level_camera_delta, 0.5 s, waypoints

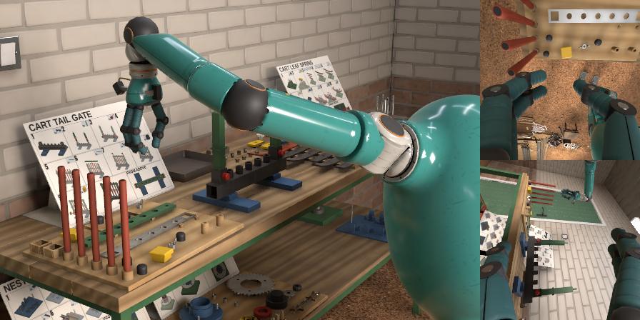R 452 561 1836, -88 -21 -43, 27 -96 -8, 126, tips 0 -75 146, 12 74 147, -12 74 147. L -202 380 1450, 1 100 1, 58 -1 81, 34, tips 0 26 146, 12 -25 146, -12 -25 147. Base. Camera 1523, 0 28 96, 100 1 0

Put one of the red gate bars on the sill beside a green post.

R500500500t500500500i500500500m500500500 L455509438499500500499t500500500i500500500m500500500 B500500500
